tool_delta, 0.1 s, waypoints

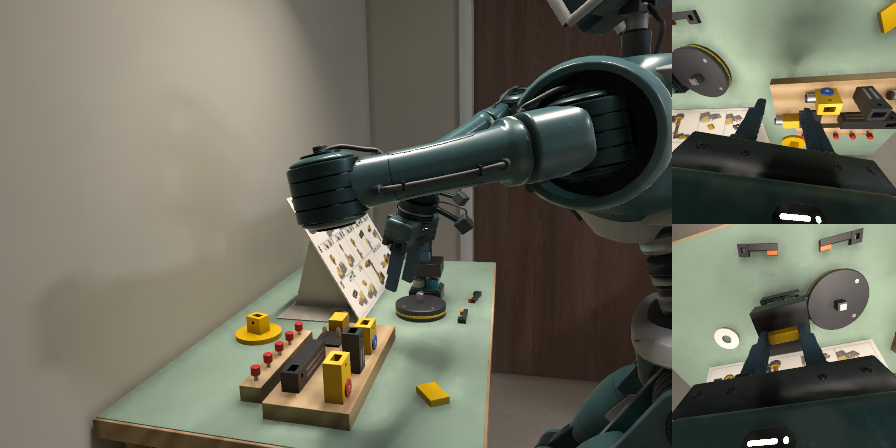R 193 296 1150, 0 100 0, -30 0 -95, 39. L 102 272 888, -21 96 16, -59 0 -81, 50. Base. Camera 1164, -1 18 98, 100 5 0

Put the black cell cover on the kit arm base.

R500500515500500500491 L500500500500500499500 B500500500
